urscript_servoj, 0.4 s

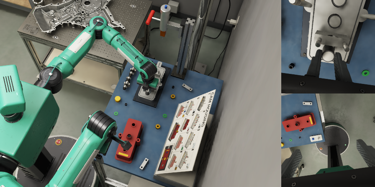R joints 126 15 -79 77 -57 115 -107, 501 -18 524, 0 0 -100, 0 -100 0, 110. L joints 77 82 -82 108 86 -86 116, 489 500 83, 0 0 -100, 100 0 0, 24. Torso joints 627. Base. Camera 747 -351 1672, -16 45 -88, 94 34 1
servoj([2.1997, 0.2591, -1.3833, 1.3525, -1.0031, 1.9985, -1.8623]) # right
rq_move(0) # right
servoj([1.3427, 1.4279, -1.4333, 1.8874, 1.5078, -1.4947, 2.0276]) # left
rq_move(199) # left
set_torso([0.627])
set_base([0.000, 0.000, 0.0000])

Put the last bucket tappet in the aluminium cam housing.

servoj([1.3256, 1.4246, -1.4408, 1.8852, 1.4970, -1.4723, 2.0301]) # left
rq_move(255) # left
set_base([0.000, 0.000, 0.0002])
